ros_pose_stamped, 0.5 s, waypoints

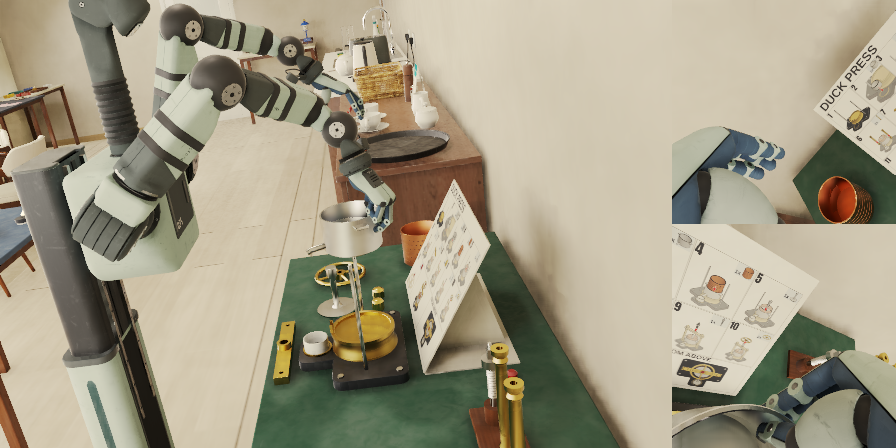R 513 -24 302, -22 15 -96, 77 -58 -26, 0, tips 13 34 104, 21 42 106, 5 44 105, -8 36 47. L 461 357 446, 0 0 -100, -100 0 0, 81, tips 13 10 103, 18 -89 104, 3 -89 105, -11 -90 102. Base. Camera 520 -1229 759, -7 94 -34, 99 1 -15
right_pose: {position: {x: 0.5127, y: -0.0242, z: 0.3016}, orientation: {x: -0.886, y: -0.445, z: 0.065, w: 0.115}}
right_gripper: {position: 0.0000}
right_thumb: {thumb_x: 0.0126, thumb_y: 0.0336, thumb_z: 0.1041}
right_index: {index_x: 0.0209, index_y: 0.0420, index_z: 0.1056}
right_middle: {middle_x: 0.0053, middle_y: 0.0442, middle_z: 0.1045}
right_ring: {ring_x: -0.0083, ring_y: 0.0365, ring_z: 0.0471}
left_pose: {position: {x: 0.4610, y: 0.3570, z: 0.4462}, orientation: {x: 0.707, y: -0.707, z: -0.001, w: 0.001}}
left_gripper: {position: 0.0806}
left_thumb: {thumb_x: 0.0126, thumb_y: 0.0103, thumb_z: 0.1033}
left_index: {index_x: 0.0178, index_y: -0.0890, index_z: 0.1043}
left_middle: {middle_x: 0.0034, middle_y: -0.0895, middle_z: 0.1053}
left_ring: {ring_x: -0.0106, ring_y: -0.0901, ring_z: 0.1021}
base: {forward: 0.0000, left: 0.0000, turn_left: 0.000}

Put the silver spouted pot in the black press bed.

right_pose: {position: {x: 0.4925, y: -0.0449, z: 0.1686}, orientation: {x: -0.950, y: -0.283, z: 0.050, w: 0.124}}
right_thumb: {thumb_x: 0.0210, thumb_y: 0.0727, thumb_z: 0.0762}
right_index: {index_x: 0.0118, index_y: 0.0191, index_z: 0.0922}
right_middle: {middle_x: 0.0032, middle_y: 0.0238, middle_z: 0.0901}
right_ring: {ring_x: -0.0083, ring_y: 0.0366, ring_z: 0.0471}
left_pose: {position: {x: 0.4607, y: 0.3571, z: 0.4464}, orientation: {x: 0.707, y: -0.707, z: -0.001, w: 0.002}}
base: {forward: 0.0001, left: 0.0000, turn_left: 0.000}
